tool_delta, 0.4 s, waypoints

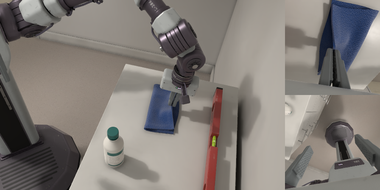R -329 432 397, 0 100 0, -86 0 -51, 104. L 133 709 585, -10 100 2, -97 -10 20, 3. Camera 742, 4 75 66, 100 -5 0

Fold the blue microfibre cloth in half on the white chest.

R500500500500500500500 L496488508489500500503
